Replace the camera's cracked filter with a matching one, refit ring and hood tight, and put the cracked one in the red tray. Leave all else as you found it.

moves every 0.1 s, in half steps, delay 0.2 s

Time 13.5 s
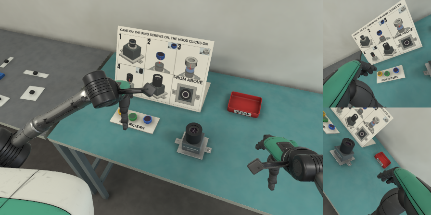C549 R560656327500600500502500600096t515488623i521606624m504606625r487607622l472604602e553585222 L465638366500600500498500400096t515512623i521394624m504394625r487393622l472396602e390630330

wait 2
Li501500500r500511501l500502501
Li502500500m501500500r500542494l502524507
Li502500500m502500500r502563467l506554496
Lr503551448l507561468
Ll505539455
Ll501511465
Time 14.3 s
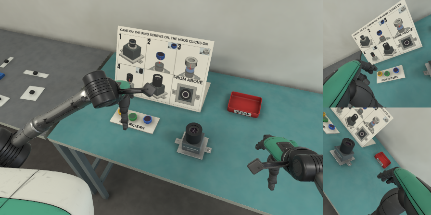C549 R560656327500600500502500600096t515488623i521606624m504606625r487607622l472604602e553585222 L465638366500600500498500400096t515512623i523395624m505394625r488450603l476437606e390630330

Ll500499484
Lr500499495l500499494
L508502501500504500500e500494500
L519504504500508500500e500482502
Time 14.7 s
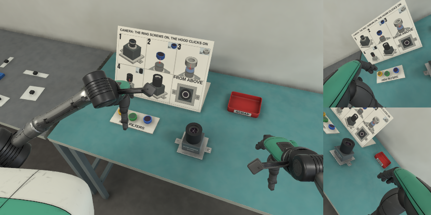C549 R560656327500600500502500600096t515488623i521606624m504606625r487607622l472604602e553585222 L465638366500600500498500400096t515512623i523394624m506394625r490461570l478461562e390630330

L535510506500514500500e500472502
L547518509500522500500e504466504
L562522514500528500500e512464501
L570526517500530500500
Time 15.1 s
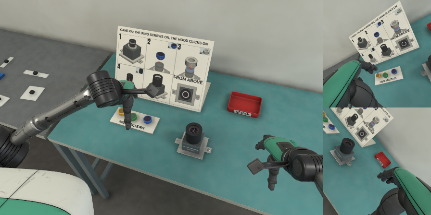C549 R560656327500600500502500600096t515488623i521606624m504606625r487607622l472604602e553585222 L470639367500600500491500400096t515512623i523394624m506394625r490460566l478461560e391625331

L578526518500532498500
L578532516500534498500e542500496
L576532514502534498500e536484496
L574530515502534498500e536472494
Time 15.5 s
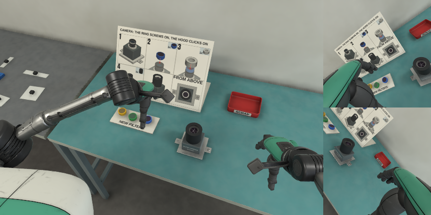C549 R560656327500600500502500600096t515488623i521606624m504606625r487607622l472604602e553585222 L484644370499600499470499404096t515512623i523394624m506394625r490460566l478461560e398623330

L572528515502534498500e539472492
L572524515502534498500e545472489
L572526513502534498500e551476485
L572530513500534498500e560484480
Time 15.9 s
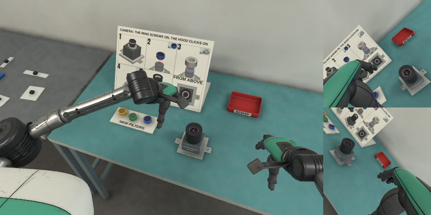C549 R560656327500600500502500600096t515488623i521606624m504606625r487607622l472604602e553585222 L498651373499600500449499414096t515512623i523394624m506394625r490460566l478461560e406617328

L569536511500534498500
L563548510502532498500
L549554505502528498500
L526560503502520498500
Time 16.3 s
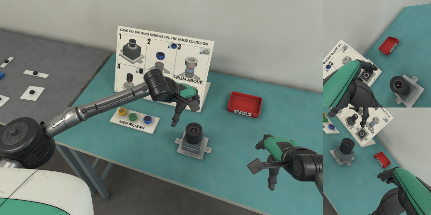C549 R560656327500600500502500600096t515488623i521606624m504606625r487607622l472604602e553585222 L512657376499600499431499428096t515512623i523394624m506394625r490460566l478461560e420617324

L508556501502512498500
L500546500e494518503
L498528500
L498512498500500500500
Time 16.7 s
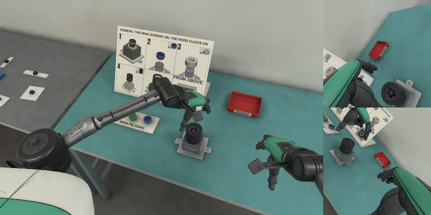C549 R560656327500600500502500600096t515488623i521606624m504606625r487607622l472604602e553585222 L517668376500600500422500437096t515512623i523394624m506394625r490460566l478461560e423623322

hold
hold
L500500500
L500508500
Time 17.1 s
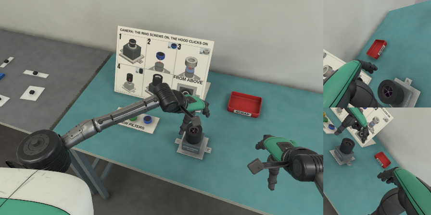C549 R560656327500600500502500600096t515488623i521606624m504606625r487607622l472604602e553585222 L517671376500600500422500437096t515512623i523394624m506394625r490460566l478461560e422624322

L500518498
L500532496
L497540494
L498546496
L498546500
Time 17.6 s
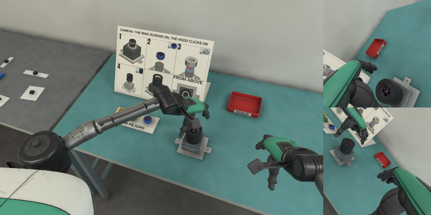C549 R560656327500600500502500600096t515488623i521606624m504606625r487607622l472604602e553585222 L517676376500600500422500437096t515512623i523394624m506394625r490460566l478461560e422626322

L498540500
L500528500
L500514500
hold
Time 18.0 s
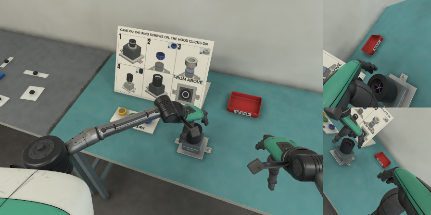C549 R560656327500600500502500600096t515488623i521606624m504606625r487607622l472604602e553585222 L516684376500600500422500437096t515512623i523394624m506394625r490460566l478461560e422630322

hold
L500500498
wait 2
Lt500495501i500508501m500505500
hold
Lt500496501i501507501m500505500
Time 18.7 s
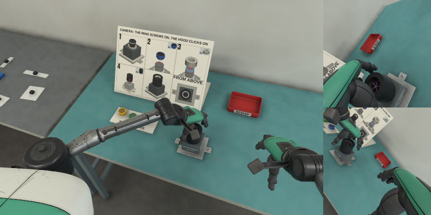C549 R560656327500600500502500600096t515488623i521606624m504606625r487607622l472604602e553585222 L517686375500600500422500437096t515512623i523395624m506394625r490460566l478461560e422631322

Lt500493500i501505500m500505500
Li500505500m500505500
Lt500495500i500504500m500505500
Lt500495500i500504500m500505500
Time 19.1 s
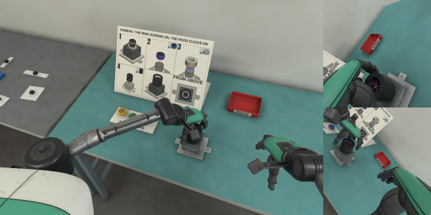C549 R560656327500600500502500600096t515488623i521606624m504606625r487607622l472604602e553585222 L517686375500600500422500437086t515504624i524405626m506401625r490460566l478461560e422631322

Lt500494500i500505500m500505500
Lt500494500m500505500
Lt500494500i500504500m501505500
Lt500494500i500505500m501505500
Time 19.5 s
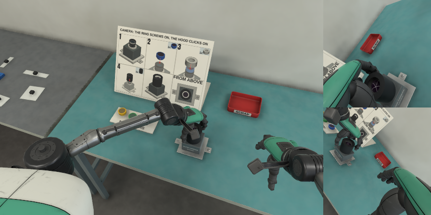C549 R560656327500600500502500600096t515488623i521606624m504606625r487607622l472604602e553585222 L517686375500600500422500437073t515497624i524411625m506407625r490460566l478461560e422631322

Lt500495500m500505500
Lt500495500i500505500m500505500
Lt500495500i500505500m500505500
Li500505500m500505500
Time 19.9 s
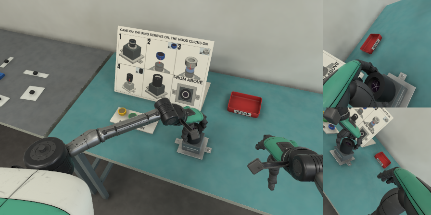C549 R560656327500600500502500600096t515488623i521606624m504606625r487607622l472604602e553585222 L517686375500600500422500437061t515491624i524416625m506414625r490460566l478461560e422631322

Lt500501500i500505500m500505500
Li500499500m500505500
Li500499500m500505500
Lt500499500i500501500m500501500
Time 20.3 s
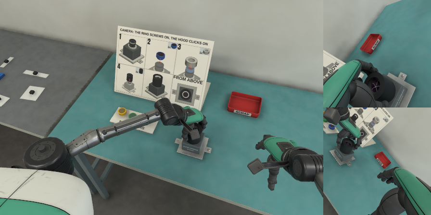C549 R560656327500600500502500600096t515488623i521606624m504606625r487607622l472604602e553585222 L517686375500600500422500437055t515490624i524420626m506420625r490460566l478461560e422631322

Lt501483499i499509499m500507498r500500498l500500498
Lt502468494i499516497m499514496r500500497l501500497
Lt503458489i498522496m499520494r500500497
Li498521496r500500497l501499497
Lt504458487i498523495m500521493r500500497
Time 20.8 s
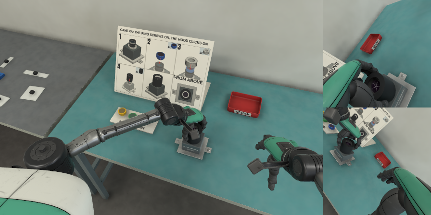C549 R560656327500600500502500600096t515488623i521606624m504606625r487607622l472604602e553585222 L517686375500600500422500437051t515487624i524421625m506422625r490460564l479461558e422631322

L500496500r500500497l501500498
L500494500r500500497l500500498
L500490500
L500488500t505459487i497523495r500499497l500500498
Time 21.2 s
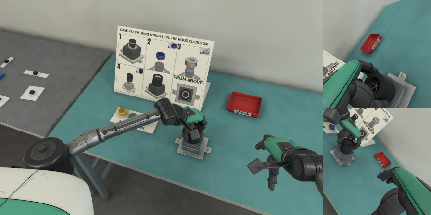C549 R560656327500600500502500600096t515488623i521606624m504606625r487607622l472604602e553585222 L516686375500600500422500437050t514486624i525421625m506422625r490460561l479461555e422631322

L500486500
L498492500l500499498
L498494500r499499498
L498494500
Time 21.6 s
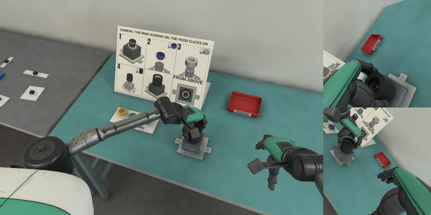C549 R560656327500600500502500600096t515488623i521606624m504606625r487607622l472604602e553585222 L517684375500600500422500437050t515486624i524421625m506422625r491459558l479461553e422630322

L498494498
L500494498r500498499l500499499
L500492498
L500492500
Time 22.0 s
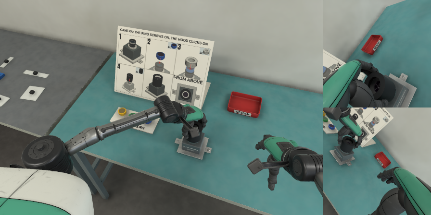C549 R560656327500600500502500600096t515488623i521606624m504606625r487607622l472604602e553585222 L516683375500600500422500437050t515486624i524421625m506422625r490458556l478459552e421630322

L498492500
L500494500
hold
hold
